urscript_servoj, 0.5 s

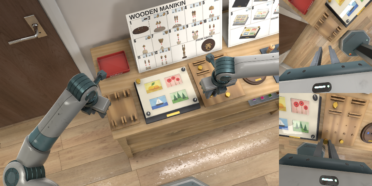R joints 98 43 -114 113 88 -70 70, 551 -220 80, 1 1 -100, 0 -100 -1, 21. L joints 71 43 -58 109 83 -112 21, 575 253 193, 0 0 -100, -64 -77 0, 29. Torso joints 663. Base. Camera 218 136 1233, 35 -5 -94, -28 -96 -5
servoj([1.7109, 0.7431, -1.9853, 1.9726, 1.5357, -1.2272, 1.2138]) # right
rq_move(213) # right
servoj([1.2462, 0.7488, -1.0071, 1.9023, 1.4471, -1.9611, 0.3663]) # left
rq_move(198) # left
set_torso([0.663])
set_base([0.000, 0.000, 0.0000])

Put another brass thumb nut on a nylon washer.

servoj([1.6854, 0.4579, -1.9116, 1.8706, 1.5811, -1.2632, 1.3930]) # right
rq_move(255) # right
servoj([1.2420, 0.7497, -1.0086, 1.9040, 1.4426, -1.9572, 0.3658]) # left
set_torso([0.666])
set_base([0.000, 0.000, 0.0004])
